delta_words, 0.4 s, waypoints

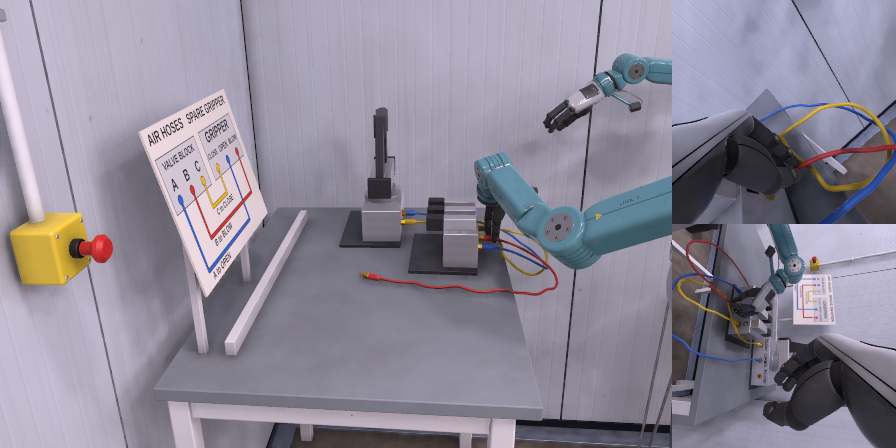R 561 374 1600, -46 76 46, -81 -14 -57, 26, tips 15 26 124, 21 68 126, 4 67 125. L 355 585 1389, -1 100 0, -18 0 -98, 4, tips 17 -37 125, 22 -54 126, 3 -58 125. Base. Camera 1520, -2 36 93, 100 5 0

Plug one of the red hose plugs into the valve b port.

R left 1 down 1 away 1 tipaway 0t500500500i500500500m500500500 L left 17 down 3 ccw 1 tipleft 1 close 4t503463481i496527486m501511494 B500500500
